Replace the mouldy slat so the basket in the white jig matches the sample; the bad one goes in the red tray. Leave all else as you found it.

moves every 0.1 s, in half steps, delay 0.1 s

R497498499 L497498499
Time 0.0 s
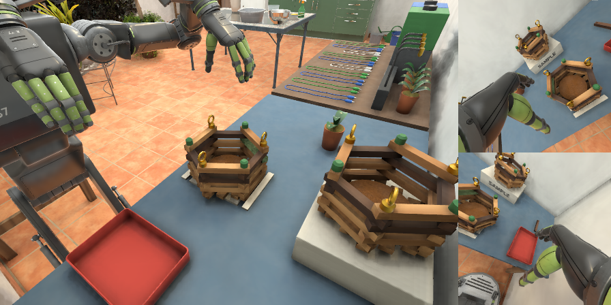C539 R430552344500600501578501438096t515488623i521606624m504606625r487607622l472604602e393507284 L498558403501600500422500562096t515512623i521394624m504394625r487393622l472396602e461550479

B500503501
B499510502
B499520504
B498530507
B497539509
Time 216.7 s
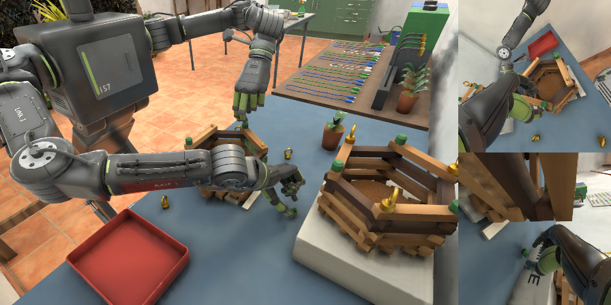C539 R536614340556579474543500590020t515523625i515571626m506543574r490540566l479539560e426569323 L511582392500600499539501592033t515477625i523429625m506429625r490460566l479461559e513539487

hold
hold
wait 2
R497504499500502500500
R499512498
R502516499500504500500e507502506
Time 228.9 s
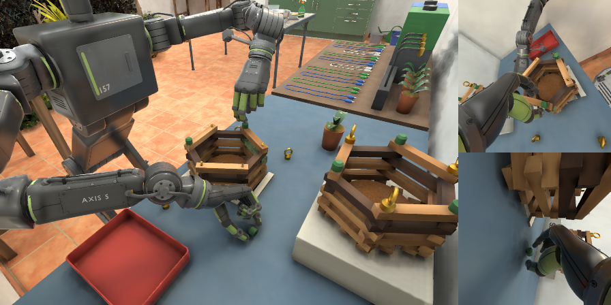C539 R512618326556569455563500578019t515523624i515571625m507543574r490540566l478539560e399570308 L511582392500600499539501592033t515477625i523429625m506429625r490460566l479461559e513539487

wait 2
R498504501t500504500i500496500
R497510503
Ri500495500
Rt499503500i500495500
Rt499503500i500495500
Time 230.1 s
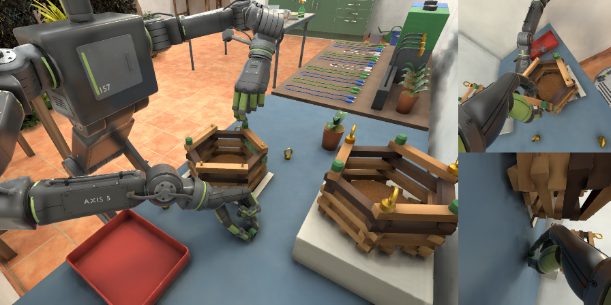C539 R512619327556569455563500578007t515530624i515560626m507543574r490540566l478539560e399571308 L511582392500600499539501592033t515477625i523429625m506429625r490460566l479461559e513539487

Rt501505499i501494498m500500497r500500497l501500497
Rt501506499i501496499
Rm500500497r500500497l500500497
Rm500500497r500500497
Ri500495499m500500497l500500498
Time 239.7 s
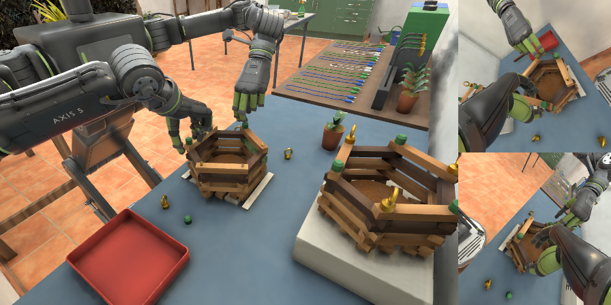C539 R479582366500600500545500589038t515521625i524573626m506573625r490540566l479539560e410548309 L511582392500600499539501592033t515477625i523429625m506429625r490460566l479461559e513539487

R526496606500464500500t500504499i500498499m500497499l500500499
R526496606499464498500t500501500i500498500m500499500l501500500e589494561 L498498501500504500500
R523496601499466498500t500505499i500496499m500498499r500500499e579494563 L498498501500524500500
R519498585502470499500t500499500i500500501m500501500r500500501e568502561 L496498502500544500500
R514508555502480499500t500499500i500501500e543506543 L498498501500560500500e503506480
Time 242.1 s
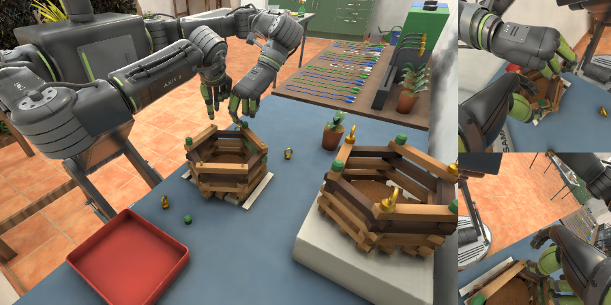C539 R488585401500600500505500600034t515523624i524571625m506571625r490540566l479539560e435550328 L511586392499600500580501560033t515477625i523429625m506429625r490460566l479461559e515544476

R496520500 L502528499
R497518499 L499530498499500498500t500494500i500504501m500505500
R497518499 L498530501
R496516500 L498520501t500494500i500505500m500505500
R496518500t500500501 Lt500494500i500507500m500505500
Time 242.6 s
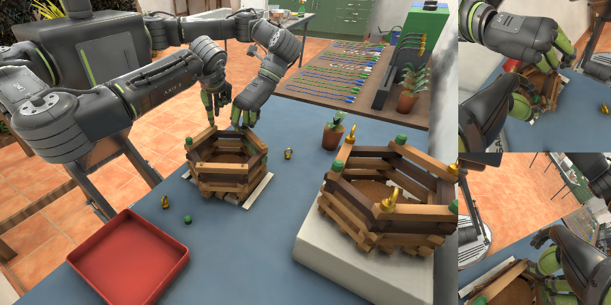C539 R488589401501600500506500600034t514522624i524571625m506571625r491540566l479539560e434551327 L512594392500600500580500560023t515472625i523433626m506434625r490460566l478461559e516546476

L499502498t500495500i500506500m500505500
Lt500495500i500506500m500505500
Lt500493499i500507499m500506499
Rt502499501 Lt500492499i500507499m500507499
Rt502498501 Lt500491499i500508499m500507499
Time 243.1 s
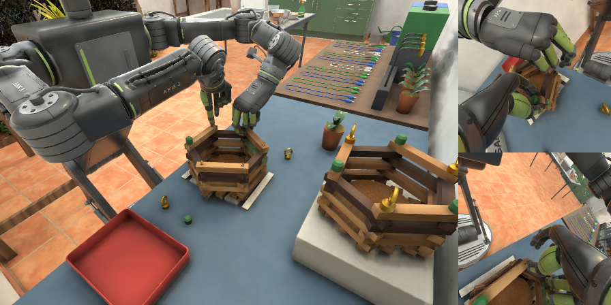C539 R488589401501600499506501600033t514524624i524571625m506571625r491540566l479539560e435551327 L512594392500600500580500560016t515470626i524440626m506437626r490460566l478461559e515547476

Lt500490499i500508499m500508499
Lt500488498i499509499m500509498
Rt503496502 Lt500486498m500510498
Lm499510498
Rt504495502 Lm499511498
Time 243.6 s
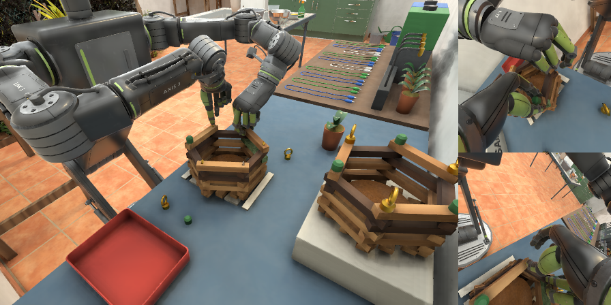C539 R488589401501600499506501600032t514525624i524571625m506571625r491540566l479539560e435551328 L512594392500600499580500560015t514471627i526442628m507439628r490460566l478461559e516546476

R497518499 L500500500t502479494i497511496m499510495r500499499
L501498502t503471491i496515495m499514493r500500497l501500497
Rt504495501 L501494502t504466487i495517493m498517491
L500494500r500500497
Rt503495501 Li495518493r500500497l501499498
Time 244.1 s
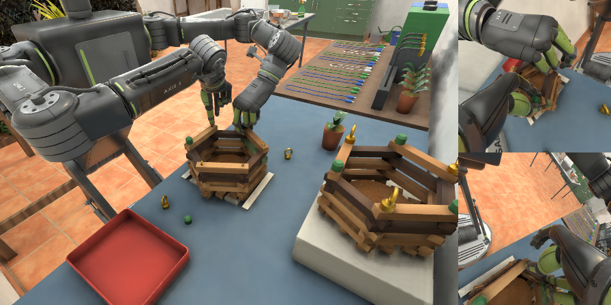C539 R488589401501600499506501600035t516522625i524571625m506571625r491540566l479539560e435551328 L512593392500600500580500560013t511467626i525442628m506437628r490461563l478461557e515546476

Ll501499498
Lt506469489r500500497l501499498
L502498499r500500497l501499498
Rt502497501 Ll501499498
Lr500499497l500499498
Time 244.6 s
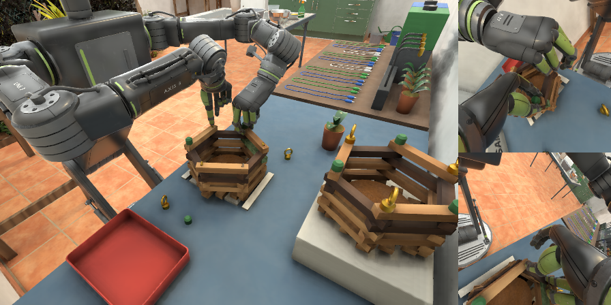C539 R488589401501600499506501600035t515522625i524571625m506571625r491540566l479539560e435551328 L511593392500600500580500560013t511468626i526442628m506438628r491460559l478459553e516546476

Rt502497501 Ll500499498
L502496499
L502496499i495518493r499499499l501500499
Rt502498501 Lr499498499
L502498499
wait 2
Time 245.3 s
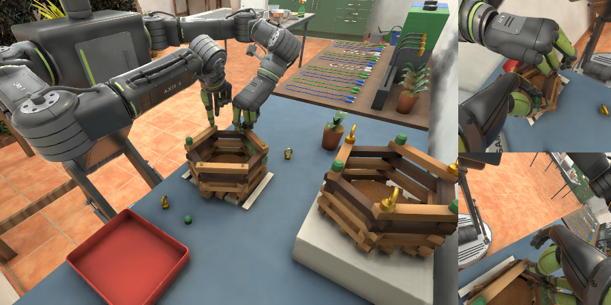C539 R488589401501600499506501600034t515522625i524571625m506571625r491540566l479539560e435551328 L511592392500600500580500560013t511468627i527442627m507438628r490459556l477458551e516546476

hold
L498498501500500500500r499498500
hold
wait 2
Lt507466488
Rt501498500 L502500499t507468488i494516494m499517492
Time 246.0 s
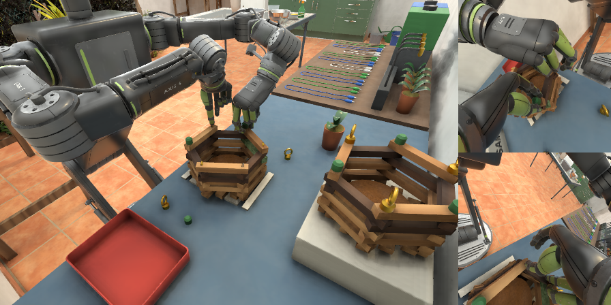C539 R488589401501600499506501600034t515522625i524571625m506571625r491540566l479539560e435551328 L511592392500600500580501560013t510469627i526443627m506439628r490458556l477458551e515546476

Lt506479493i496508497m499509495r500500502l502501502
L504500498t505498497i498492499m500497497r500502506l502502506
Rt502498501 Lt505508498i499485499m500491497r500503507l501501505
Lt505510499i499489498r500502507l502501506
Lt502509500r500500504
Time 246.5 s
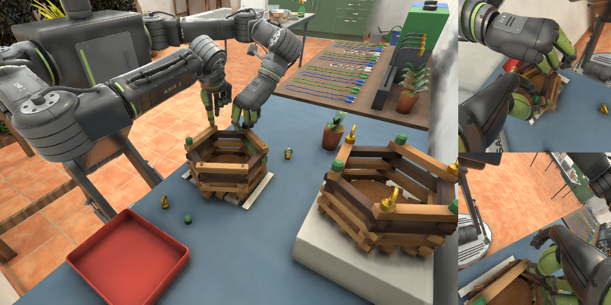C539 R488589401501600499506501600035t516522624i524571625m506571625r491540566l479539560e435551328 L512592392500600500580501560028t515474624i524430626m507431625r490460564l478460558e515546476

Ll501501502
hold
L497498499
hold
Rt501499502
hold
L498500496500504500500
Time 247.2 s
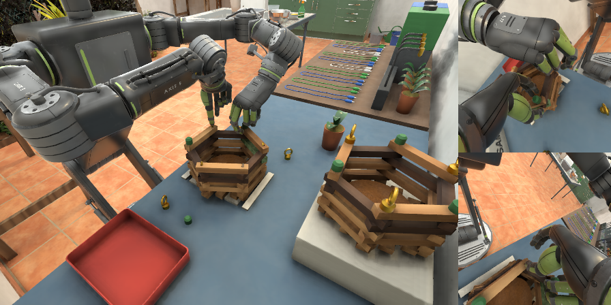C539 R488589401501600499506501600034t515522625i524571625m506571625r491540566l479539560e435551328 L512592392500600500580501560034t515478624i524429625m507429625r490460566l478461560e516546476

Rt501499501 L504500488500518500500
L509500479500528500500
Rt501500500 L511504478500530500500
L506508483499524498500
L501514493499512498500
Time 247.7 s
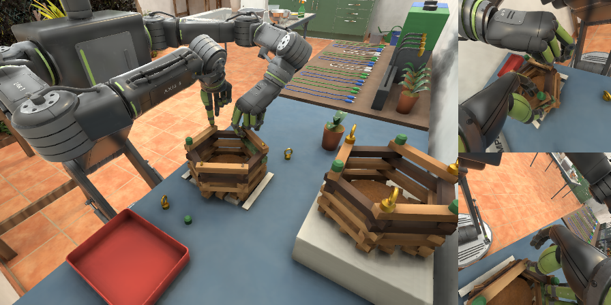C539 R488589401501600499506501600033t515523625i524571625m506571625r490540566l479539560e435550328 L514593388500600499591501542034t515478624i524429625m507429625r490460566l478461560e515547465

L500518500
L501518502502500499500
L500514500
L497508499500500500500
hold
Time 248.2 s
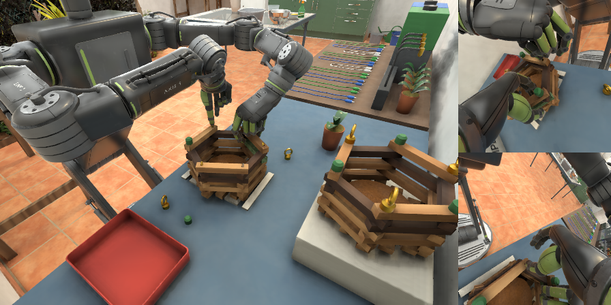C539 R488589401501600499506501600034t515523624i524571625m506571625r490540566l479539560e435551328 L514598387500600500592500540034t515478624i524429625m507429625r490460566l478461560e515550464

hold
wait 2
L500500500t500491500i500508500m500508500
L500502500t500487500i500511500m500512500
Rt500499500 Li500511500m500511500
Lt500496499i500502499m500501499
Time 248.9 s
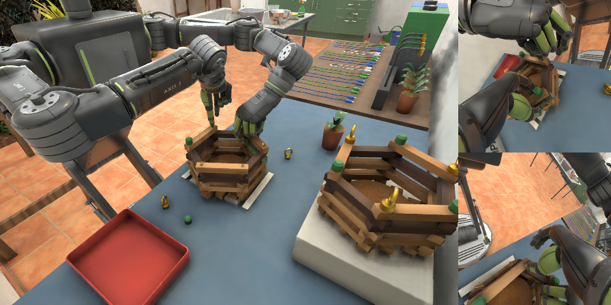C539 R488589401501600499506501600034t515523624i524571625m506571625r490540566l479539560e435551328 L514598388500600500592500540015t515468625i524437625m507438625r490460566l478461560e515550464

Lt500498500i500503500m500502500
Rt501499501 L498498501t500497499m500502500
Lt501492498i499505499m499505499r500500498l501499498
Lt500498500i500502500m500501500r499500500l501500500
Lt500494499i499504499m500502499r500500499l501500499
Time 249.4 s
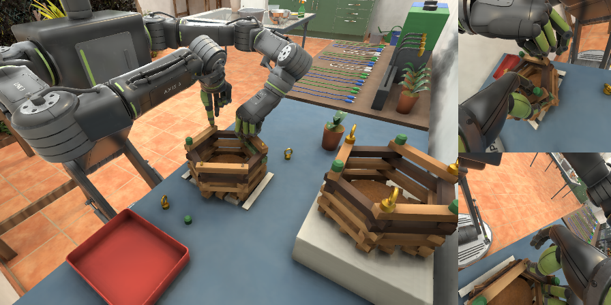C539 R488589401501600499506501600034t515522624i524571625m506571625r491540566l479539560e435551328 L514598388500600500592500540008t516464624i524440625m506442625r490460565l478461559e515550464

Lt500499500i500502500m500501500r500500501l500500501
Lt500493498i499505498m500503499r500500499l501500499
Rt501500501 Lt500492498i499506498m500503499r500500497l501499497
Lt500494498i499504498m500502499
Lt500497499i500503499m500501500r500500497
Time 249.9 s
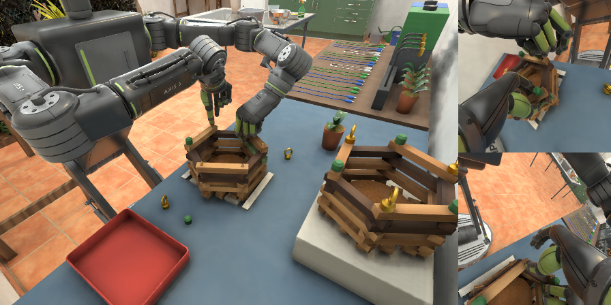C539 R488589401501600499506501600034t515523624i524571625m506571625r491540566l479539560e435551328 L514599387500600500592500540006t515463624i524441625m506443625r490460563l478460557e515550464

L498494501t500498499r500499498l501500498
L498492501m500499500l501500499
L498490501l501500500
L498490501t500498500m500501500r499499501
Lt500496499m500501500l501500501
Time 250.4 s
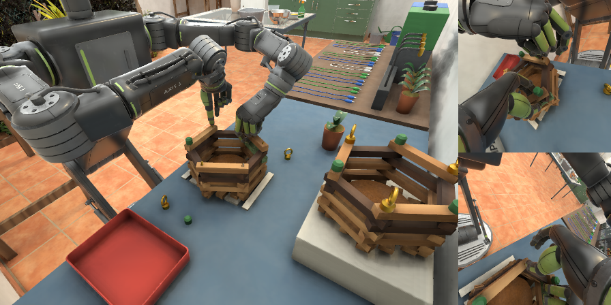C539 R488589401501600499506501600034t515523624i524571625m506571625r490540566l479539560e435551328 L514598387500600500592500540007t515464624i524441625m506443625r491459561l478460555e515549465

Lt500495498i499503499m500502499r500500499l500500499
Lt500497499i499502500m499500500
Lt500499500i500501500m500499500
Lt500498500i500501500m499500500
Lt500498499m501500500
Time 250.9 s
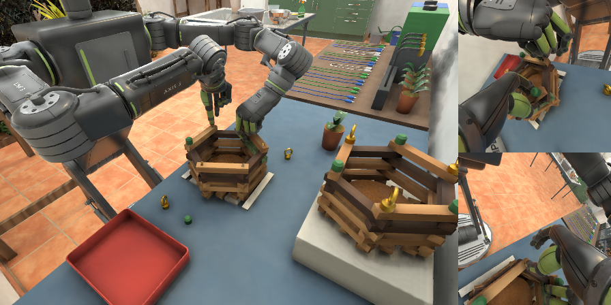C539 R488589401501600499506501600034t515523624i524571625m506571625r491540566l479539560e435551328 L514597388500600500592500540004t516463624i524443625m506444624r491459560l478460555e515549464

Lt500498499i500501499
Lt500499500i500501500m500499501r499500501l501500501
hold
Lt500498500
L500502500t500499500
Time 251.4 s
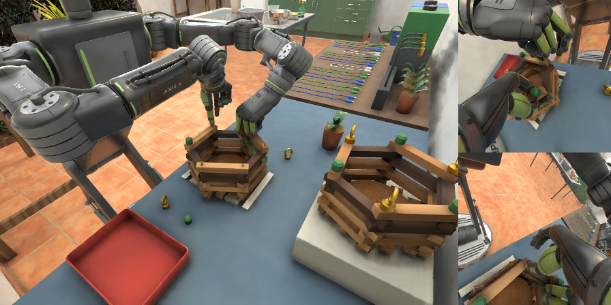C539 R488589401501600499506501600034t515523624i524571625m506571625r491540566l479539560e435551328 L514597388500600500592500540005t516463624i524442626m506443625r490459561l477460555e515550464

L500504500r500500501
Ll502500501
L498500501t500501500i500500499m500499500r500500501e500496500
Lt499504500i500497500m500497500r500500502l501501502e500492500
Lt499506500i500495500m500495500r500500503l501501503
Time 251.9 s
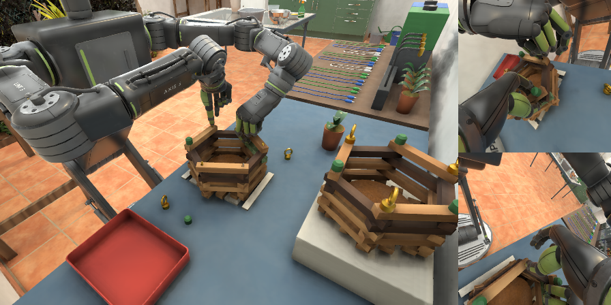C539 R488589401501600499506501600034t515523624i524571625m506571625r491540566l479539560e435551328 L514598388500600500592500540006t516463624i524442625m506442625r490460563l478460557e515549464

Lr500500503
Lt500503500m500497500
Lt500503500i500497500m500497500
Lt500509500i500491500m500491500
hold
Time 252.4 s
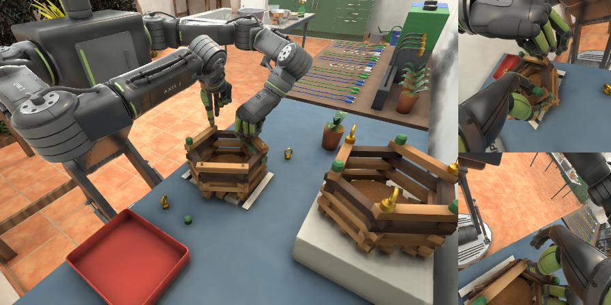C539 R488589401501600499506501600034t515523624i524571625m506571625r490540566l479539560e435551328 L514598388500600500592500540019t515470624i524436625m506436625r490460566l479461559e515549464

hold
hold
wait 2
R496510500
R496502500
R498494501 L497486499
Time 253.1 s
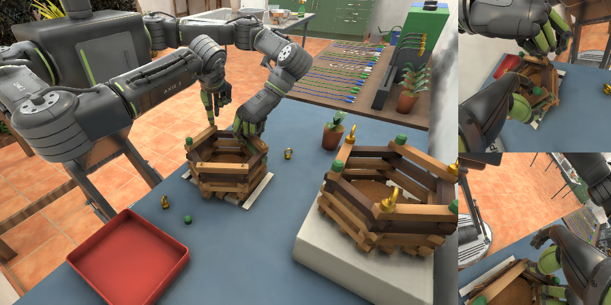C539 R488589401501600499505501600034t515523624i524571625m506571625r491540566l479539560e435550328 L514598388500600500592500540034t515478624i524429625m506429625r490460566l478461559e515549464

R498486501 L496470502
R496486500 L492464507
L490466517
Rt499500499 L486476523
L486484525
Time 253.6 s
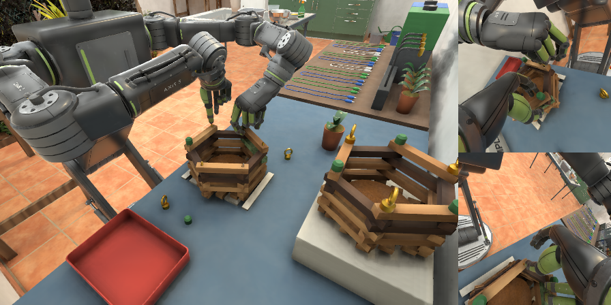C539 R488587401501600500505500600034t516523625i524571625m506571625r490540566l479539560e435550327 L513591391500600500592500540034t515478624i524429625m506429625r490460566l479461559e515546468

R498498501 L492490516
L496494506
hold
hold
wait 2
L496500500t500495500i500505500m500505500
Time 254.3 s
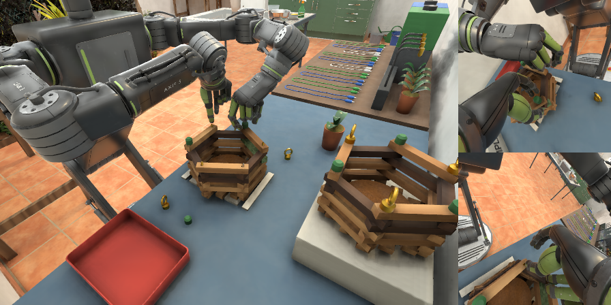C539 R488587401500600500505500600034t515523624i524571625m506571625r490540566l479539560e435550327 L512590393500600500592500540034t515478624i524429625m506429625r490460566l479461559e516546471

L495502498
Lt500495500i500505500m500505500
Lt500496500i500505500m500505500
Lt500496500i500505500m500505500
Lt500496500i500505500m500505500
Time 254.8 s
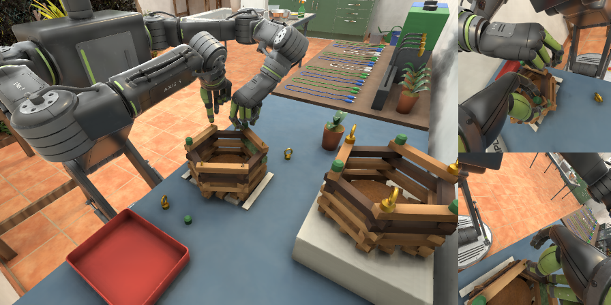C539 R488587401500600500505500600034t515523624i524571625m506571625r490540566l479539560e435550327 L512590393500600500592500540019t515471624i524437625m506437625r490460566l479461559e516546471

Lt500496500i500505500m500505500
Lt500496500i500505500m500505500
Lt500496500i500501500m500503500
Lt500499499i499502499
Lt501495498i499504498m500503498r500500499l500500499
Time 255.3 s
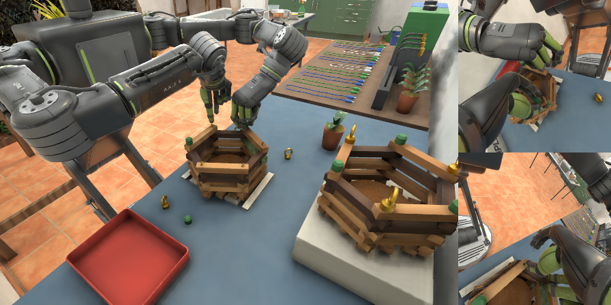C539 R488587401501600500505500600034t515523624i524571625m506571625r490540566l479539560e435550327 L512590393500600500592500540012t515467625i524440626m506441626r490460566l479461559e516546470

Lt501492497i499506498m500505497r500500497l500500497
L498494501l501500497
L501480502500498500500t500492498r500500497
L507466506500492500500r500500497l501499497
L529472518500468500500e499482535
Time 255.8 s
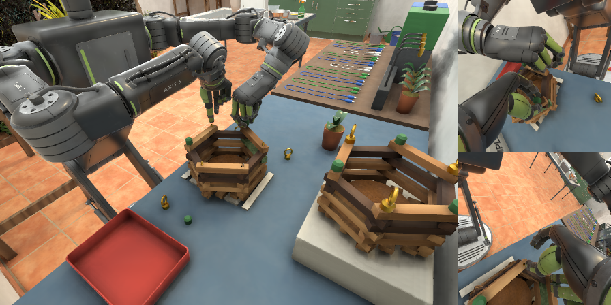C539 R488587401500600500505500600034t515523624i524571625m506571625r490540566l479539560e435550327 L513587393500600500590500543009t515466624i524441625m506442625r490460562l479461556e516544471

L550490534500442500500r500500497l500500498
L560502541500430500500r500500497l500500498
L556512538500428500500
L545526531500428500500
L535542523500428500500t501491498r499499498l500499499e484502562
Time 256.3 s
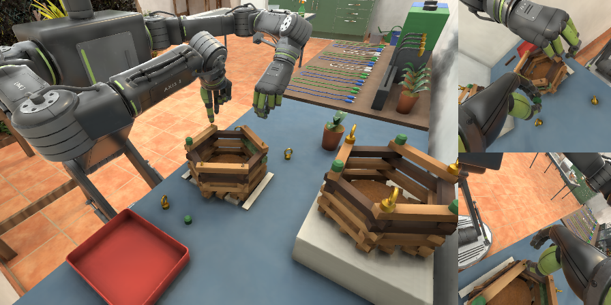C539 R488587401500600500505500600034t515523624i524571625m506571625r490540566l479539560e435550327 L528589403500600500548500588009t515466624i524441625m506442625r491460558l479460553e513544491

L526558515502428499500
L518568512502428499500
L513574510500428500500r500498499l500499499
L510572509499434498500
L504558505499454498500
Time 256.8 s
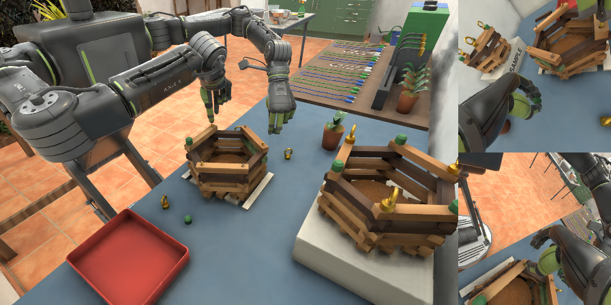C539 R488587401501600500505500600034t515523624i524571625m506571625r490540566l479539560e435550327 L534608407500600500482500598009t515466624i524441625m506442625r490458556l478459551e510546502

L501544502500474500500
L498534501
L497528499
L497516499499500498500
hold
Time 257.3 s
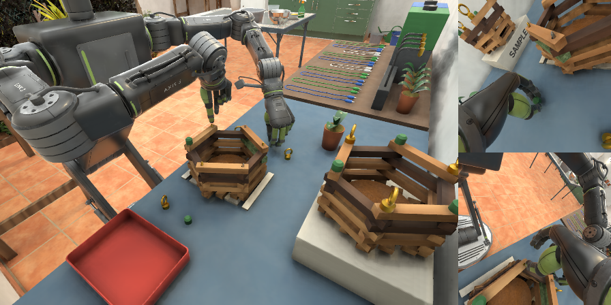C539 R488587401500600500505500600034t515523624i524571625m506571625r490540566l479539560e435550327 L534617407500600500471500596009t515466624i524441625m506442625r490458556l478459551e510549501

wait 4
L497496499
hold
hold
hold
L497500499
L497504499
L497508499
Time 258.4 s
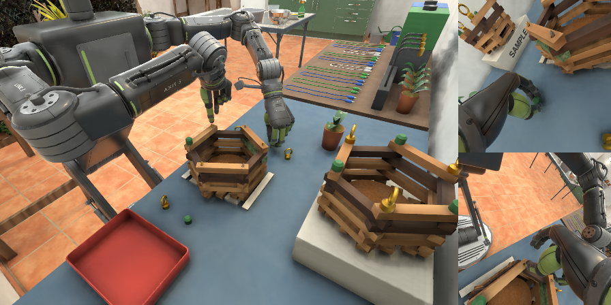C539 R488587401500600500505500600034t515523624i524571625m506571625r490540566l479539560e435550327 L534617407500600500471500596009t515466624i524441625m506442625r490458556l478459551e510550501

L497508499
L497508499
L497508499
L496506500
L497498499
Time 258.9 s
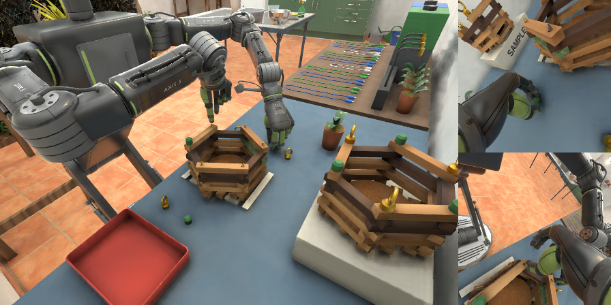C539 R488587401501600500505500600034t515523624i524571625m506571625r490540566l479539560e435550327 L534619407500600500471501596009t515466624i524441625m506442625r490458556l478459551e510550501

hold
hold
L496498502
hold
hold
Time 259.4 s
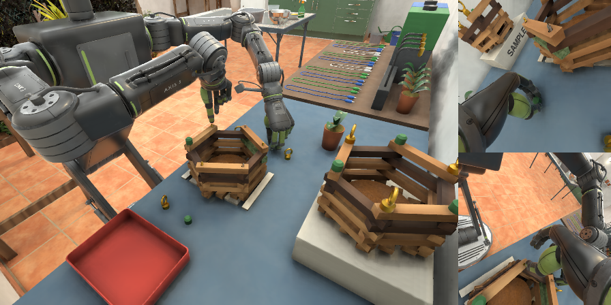C539 R488587401500600500505500600034t515523624i524571625m506571625r490540566l479539560e435550327 L534619407500600500471500596009t515466624i524441625m506442625r490458556l478459551e510550501

R497484493500504500500 Lt501495498i499503499m500502499
R499470481498512501500 Lt500499500i500501500m500501500
R498476453498532501500 Lt500502500i500498500m500498500
R500490425500550500500 L497494499t500504500i500496500m500496500
R501494407502562499500 L497478497t500509500i500490500m500490500r500501502l500501501
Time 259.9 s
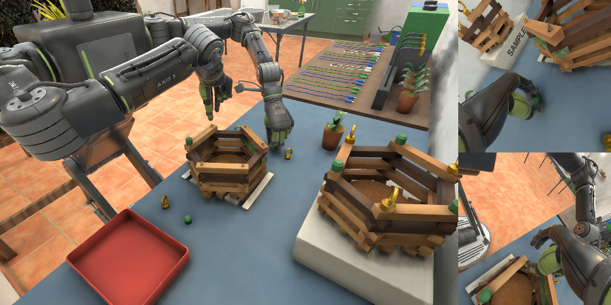C539 R488583393500600499523501597034t515523624i524571625m506571625r490540566l479539560e427548320 L534619407500600500471500596012t515467624i524440625m506440625r490458556l478459551e510550501

R503496400502568499500e424482445 L495456498502498499500t500511500i500489500m500488500l500501503
R501496400500568500500 L490432497502492499500t500507500m500492500r500502506l500501503
R501494402497566499500 L485416495500484500500i500497500m500497500r500501504l501501505
R502494409499562498500 L482402492500478500500
R501496422500554500500 L477394490501476502500r500500502l500500503
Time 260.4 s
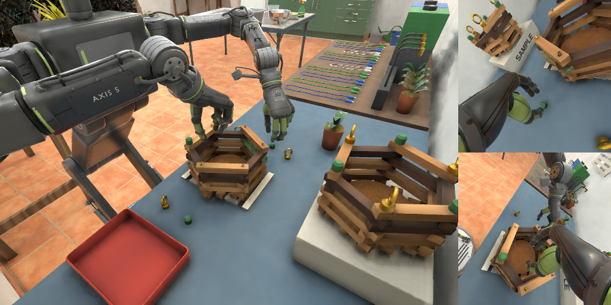C539 R490582366500600500576500565034t515523624i524571625m506571625r490540566l479539560e408543308 L532603406500600500463500593034t515478624i524428625m506428625r490460562l479460556e509544503

R500508446500536500500 L460400482503474501500r500500502l500500502e502454484
R500514472500518500500 L439420473502470499500r500500502l500500502e505448465
R498510490 L419454464502470499500r500500502
L404480455500474500500r500500502
R498500501497500499500 L399496452500474500500
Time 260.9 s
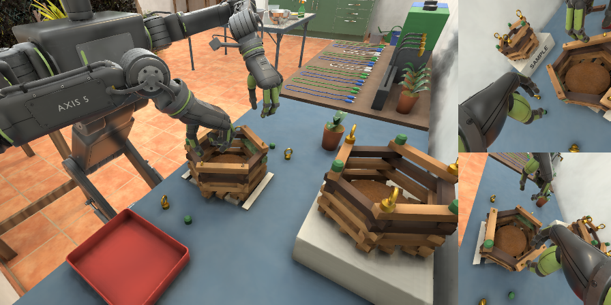C539 R490584356500600500589500546034t515523624i524571625m506571625r490540566l479539560e404544307 L517583399500600500440500580034t515478624i524429625m506429625r490460565l478460559e511533493

L397500453500474500500r500500501
R496498502500500500500 L395500454500474500500e504466386
L397498453501474502500e493464376
L403500457503476501500e485472377
R498498501 L413500462500478500500e475478385
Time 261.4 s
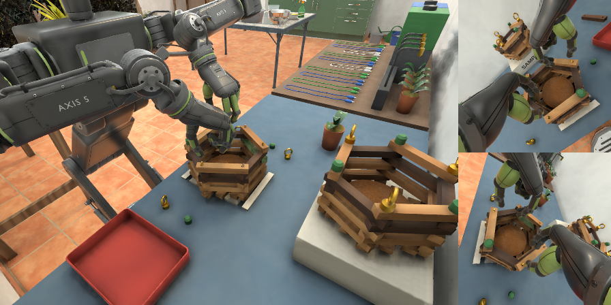C539 R490584356500600500589500545034t515523624i524571625m506571625r490540566l479539560e404544307 L489583385500600500422500563034t515478624i524429625m506429625r490460566l478460559e511524461

L442508474500484500500
L469516487500492500500
L488512498
L497502503
hold
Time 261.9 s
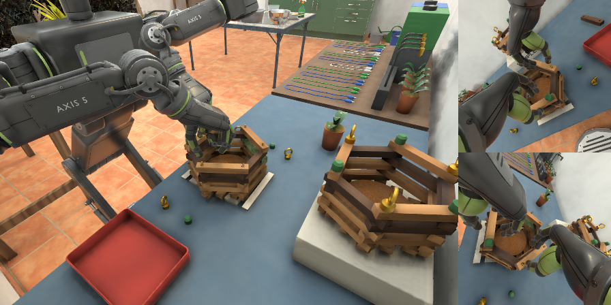C539 R490584356500600500589500545034t515523624i524571625m506571625r490540566l479539560e404544307 L478586380500600500416500555034t515478624i524429625m506429625r490460566l478460559e508523449

hold
L498498501
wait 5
R502498504 L500500504
hold
hold
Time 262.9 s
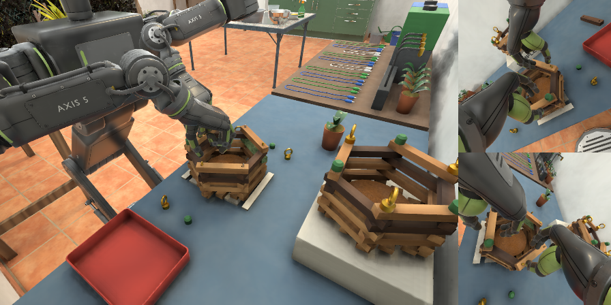C539 R490584356500600500589500545034t515523624i524571625m506571625r490540566l479539560e404544307 L478586380500600500417500555034t515478624i524429625m506429625r490460566l478460559e508524449

R499498503
hold
R499500503 L499500503
R502510504 L498516501500504500500
R502520504 L497532499500508500500
R501520502 L497536499500506500500
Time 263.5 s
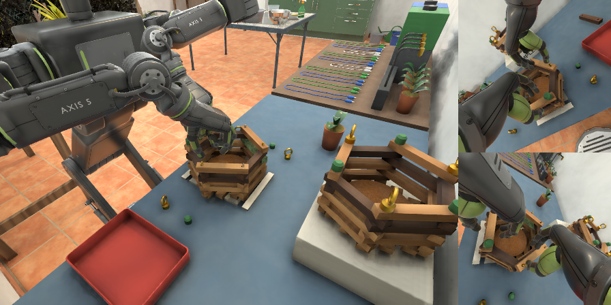C539 R491587356500600500589500545034t515523624i524571625m506571625r490540566l479539560e405545307 L478590380500600500418500558034t515478624i524429625m506429625r490460566l478460559e509526449

R501516502 L498536501
R499514503 L496532502
R499518503 L499528503
R499520503 L501516502
Rt502504501
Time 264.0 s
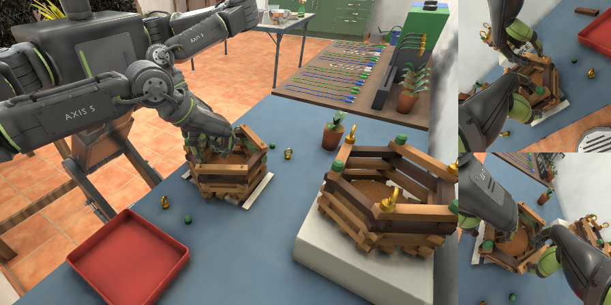C539 R491589356500600499589500545038t513519624i524571625m506571625r490540566l479539560e405546307 L477598380500600500419500558034t515478624i524429625m506429625r490460566l478460559e510531447

Rt503505501
L501500502t500495500i500506500m500506500
Rt504506500 Lt500489500i500512500m500512500
Rt504507500 Lt500489500i500512500m500512500
Rt504508500 Lt500496500i499506500m500505500
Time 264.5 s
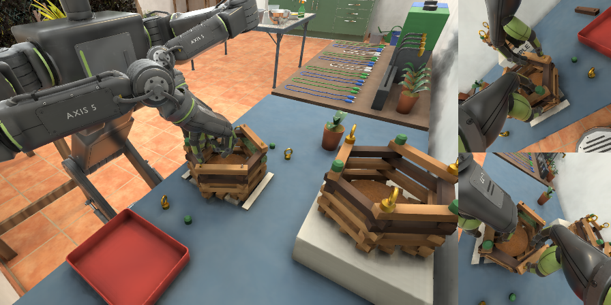C539 R491589356499600499589501545037t513519625i524571625m506571625r491540566l479539560e405546307 L477598379500600500419500558015t515469624i524439626m506439626r490460566l478460559e510532447

Lt500497500i499503500m500503500
Rt504508499 Lt500499499i499502499m500502499
R499518503t504509499 Lt501494498i500505498m500504498r500500498l501500499
Rt505509499 Lt500498501i500501500m500501500r499500500l501501501
Rt505509499 Lt500498500i500502500m500503499l501500500
Rt504510499 Lt501493498i499504499m500505498r500499498l500500498
